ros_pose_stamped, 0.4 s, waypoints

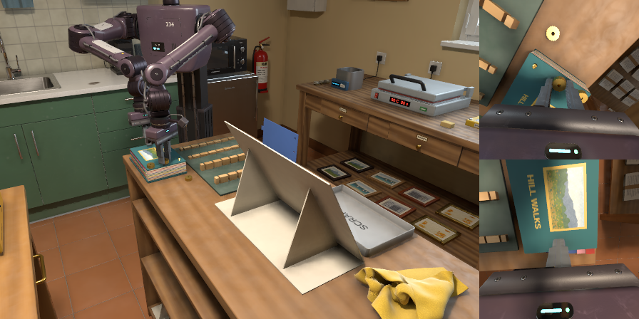R 466 81 69, 11 13 -98, 76 -65 0, 0. L 582 217 72, 0 0 -100, 99 -16 0, 24. Base. Camera 1556 823 603, -85 -29 -43, -32 95 0
right_pose: {position: {x: 0.4656, y: 0.0814, z: 0.0693}, orientation: {x: -0.904, y: -0.419, z: -0.080, w: 0.037}}
right_gripper: {position: 0.0000}
left_pose: {position: {x: 0.5822, y: 0.2174, z: 0.0719}, orientation: {x: -0.761, y: -0.649, z: 0.000, w: 0.000}}
left_gripper: {position: 0.0236}
base: {forward: 0.0000, left: 0.0000, turn_left: 0.000}

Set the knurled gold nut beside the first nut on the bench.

right_pose: {position: {x: 0.4661, y: 0.0822, z: 0.0691}, orientation: {x: -0.907, y: -0.412, z: -0.077, w: 0.035}}
right_gripper: {position: 0.0001}
left_pose: {position: {x: 0.5825, y: 0.2181, z: 0.0712}, orientation: {x: -0.381, y: -0.925, z: 0.002, w: 0.001}}
left_gripper: {position: 0.0196}
base: {forward: 0.0000, left: 0.0001, turn_left: -0.001}
